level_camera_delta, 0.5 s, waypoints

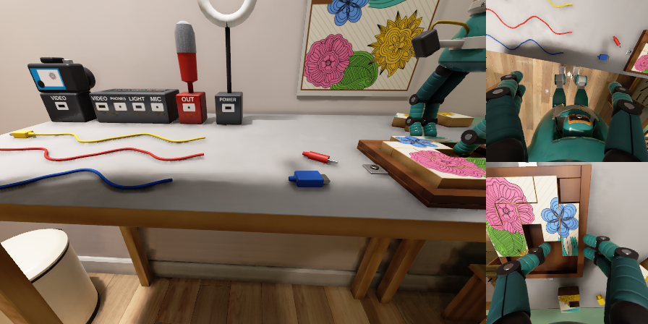R 292 95 273, 0 100 1, 3 -1 100, 49, tips 0 -34 146, 12 32 147, -12 32 147. L -67 -111 181, 0 100 0, 100 0 7, 126, tips 0 75 145, 12 -74 147, -12 -74 147. Base. Camera 909, 0 45 89, 100 0 0

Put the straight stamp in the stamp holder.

R500500495500500500514t500493500i500507500m500507500 B500500500
